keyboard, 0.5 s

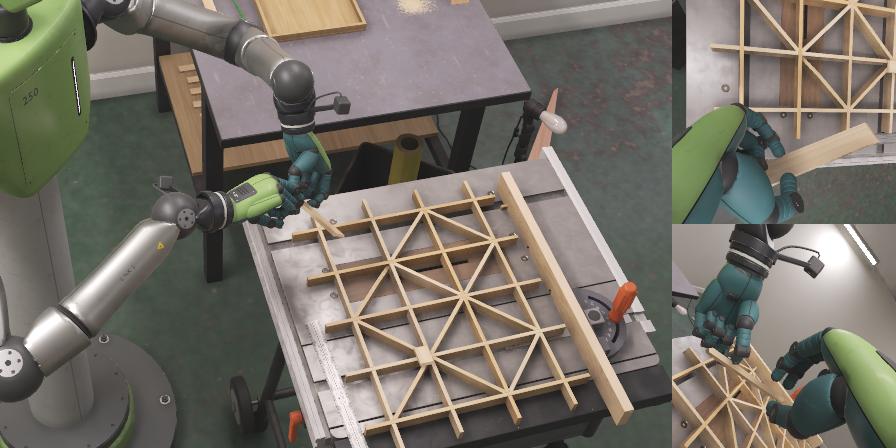R 33 1416 1176, 58 80 15, 61 -55 57, 19, tips 15 30 124, 24 64 125, 6 64 125, -10 40 66, -21 39 60. L 66 1476 1244, -22 54 -81, -59 -74 -33, 10, tips 18 -29 107, 18 -63 108, 6 -45 63, -10 -43 56, -22 -42 51. Camera 1636, 7 77 63, 100 -8 0

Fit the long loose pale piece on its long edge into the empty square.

R> d13 f3 w21 j1 L> a32 r20 s9 k4 q3 j7 x4 thumb -1 3 0 index 0 -1 0 middle 0 0 1 ring -1 0 0 little 1 1 1
